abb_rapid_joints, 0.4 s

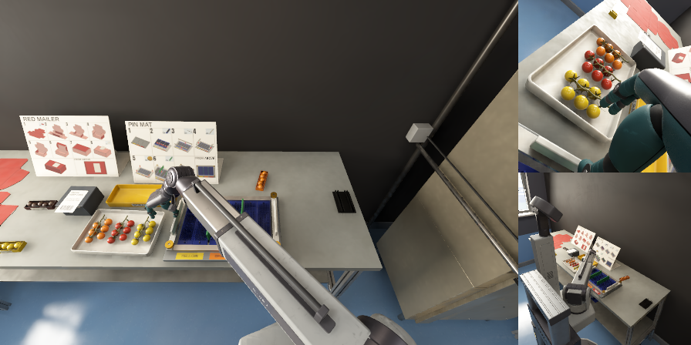R joints -43 87 158 30 -62 -55, 499 550 112, 0 0 -100, 1 100 0, 68, tips 15 6 122, 24 89 122, 7 89 123, -8 31 78, -18 32 70. Torso joints 701. Base. Head 1 46. Camera 34 176 832, 70 2 -72, 3 -100 0
MoveAbsJ [-43.1,86.6,157.9,29.7,-62.5,-54.8], vmax, fine, tool0;
g_MoveTo 68.1;
Set_thumb [14.8,6.2,121.8];
Set_index [23.7,89.3,122.5];
Set_middle [6.7,89.2,122.8];
Set_ring [-8.2,31.5,77.7];
Set_little [-18.4,32.3,70.4];
Set_torso [700.8];
Set_base [0.0,0.0,0.0];
Set_head [1.4,45.8];

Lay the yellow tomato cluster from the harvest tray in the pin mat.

MoveAbsJ [-43.1,86.6,157.4,29.8,-62.5,-54.8], vmax, fine, tool0;
g_MoveTo 68.5;
Set_thumb [14.8,6.8,121.8];
Set_index [23.7,89.8,122.4];
Set_middle [6.7,89.4,122.9];
Set_ring [-8.5,31.0,77.0];
Set_little [-18.1,32.6,70.8];
Set_base [-5.1,65.1,0.0];
Set_head [1.5,45.8];
